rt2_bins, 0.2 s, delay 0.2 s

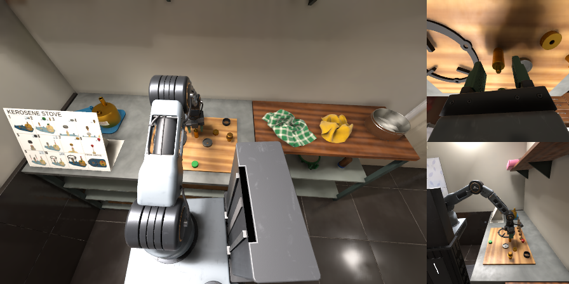R 10 -521 81, 0 0 -100, -100 -8 0, 52. Base. Head -92 55. Camera -63 94 831, -2 -57 -82, -100 4 0

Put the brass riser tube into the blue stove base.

0 128 129 121 128 128 128 114 128 128 128 128 128
